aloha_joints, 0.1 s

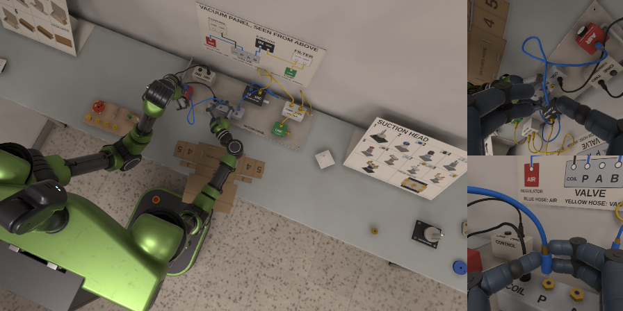R joints 7 4 86 86 -68 -6, 667 -122 103, 93 36 4, 36 -92 14, 6, tips 0 -11 128, 12 11 130, -12 12 130. L joints -29 29 114 -28 -105 -133, 573 -11 239, 15 -22 -96, 87 49 2, 22, tips 0 20 129, 12 -19 130, -12 -19 130. Torso joints 639. Base. Camera 169 -388 1438, 21 8 -97, 38 -92 0
[-0.501, 0.505, 1.987, -0.489, -1.839, -2.320, 0.18, 0.000, 0.020, 0.129, 0.012, -0.019, 0.130, -0.012, -0.019, 0.130, 0.117, 0.066, 1.509, 1.500, -1.182, -0.107, 0.05, 0.000, -0.011, 0.128, 0.012, 0.011, 0.130, -0.012, 0.012, 0.130, 0.639, 0.000, 0.000, 0.000]

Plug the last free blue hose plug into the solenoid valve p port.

[-0.369, 0.393, 2.185, -0.320, -1.778, -2.105, 0.18, 0.000, 0.021, 0.129, 0.012, -0.019, 0.130, -0.012, -0.020, 0.130, 0.078, 0.081, 1.477, 1.499, -1.056, 0.033, 0.00, 0.000, -0.002, 0.123, 0.012, 0.004, 0.127, -0.012, 0.005, 0.127, 0.639, 0.000, 0.000, 0.000]
